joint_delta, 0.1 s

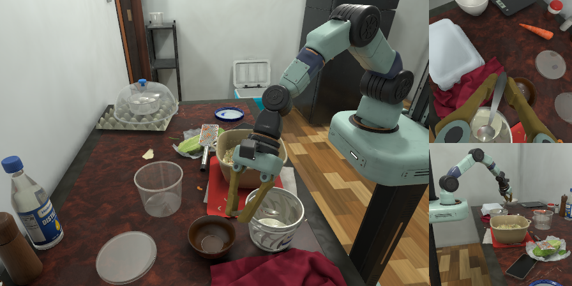R joints -21 42 94 -115 -20 -76, 457 228 911, 40 49 -78, 67 -73 -12, 13. Torso joints 708. Camera 534 583 1281, -8 -85 -51, -100 10 -1

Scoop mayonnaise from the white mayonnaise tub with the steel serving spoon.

R487495524525583543487
